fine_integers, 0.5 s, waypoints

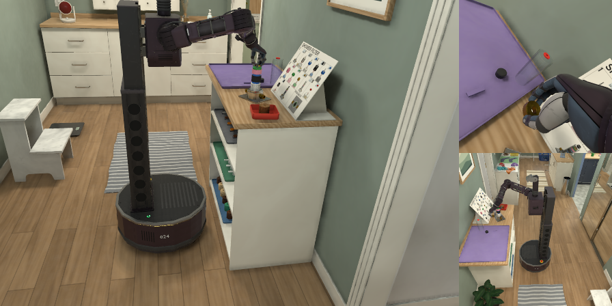R 527 37 1000, 1 0 -100, 94 34 0, 22, tips 13 22 104, 20 55 105, 5 57 105, -8 34 48, -18 35 43. Base. Camera -34 -1785 1463, 21 86 -46, 98 -21 5
52704,3682,99969,18035,25664,31,2235,1307,2150,10406,2020,5545,10487,454,5746,10526,-820,3446,4796,-1822,3463,4305,0,0,0

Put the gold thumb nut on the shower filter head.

50925,-2394,105539,6418,30751,10,736,1272,3345,10101,1958,5025,10408,464,4969,10246,-816,3603,4652,-1797,3470,4282,-2,4,2
